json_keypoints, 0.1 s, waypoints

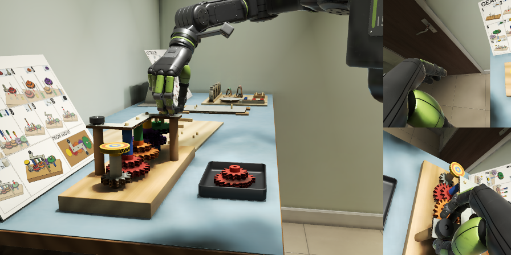R 386 -342 972, -1 -1 -100, 78 62 -1, 33, tips 15 23 125, 24 70 125, 6 71 126, -10 40 66, -22 39 59. L 424 -45 1272, 0 0 -100, -100 0 0, 96, tips 15 12 123, 21 -106 124, 4 -106 125, -13 -107 122, -28 -104 102. Base. Camera 665 493 1108, -35 -91 -20, -93 36 0
{"right": {"points": [386.6, -340.8, 1091.7, 365.1, -358.1, 972.0, 406.7, -325.0, 971.5], "thumb": [14.8, 22.5, 124.7], "index": [23.7, 70.2, 125.4], "middle": [6.4, 71.2, 125.8], "ring": [-10.1, 40.0, 66.0], "little": [-21.8, 39.3, 59.4]}, "left": {"points": [424.5, -45.5, 1392.0, 366.2, -45.3, 1272.1, 482.2, -45.3, 1271.8], "thumb": [15.0, 12.0, 123.1], "index": [21.1, -105.6, 124.2], "middle": [4.0, -106.2, 125.3], "ring": [-12.6, -106.9, 121.5], "little": [-28.1, -104.4, 102.2]}, "base": [0.0, 0.0, 0.000]}

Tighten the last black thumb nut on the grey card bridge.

{"right": {"points": [386.9, -340.3, 1092.1, 376.3, -364.8, 972.3, 396.7, -317.3, 971.9], "thumb": [15.1, 23.4, 123.8], "index": [23.7, 70.1, 124.9], "middle": [6.4, 71.1, 125.8], "ring": [-10.2, 40.0, 66.0], "little": [-21.5, 38.9, 59.5]}, "left": {"points": [424.5, -45.2, 1392.6, 366.4, -45.1, 1272.7, 482.4, -45.1, 1272.6]}, "base": [-0.4, 0.2, 0.000]}
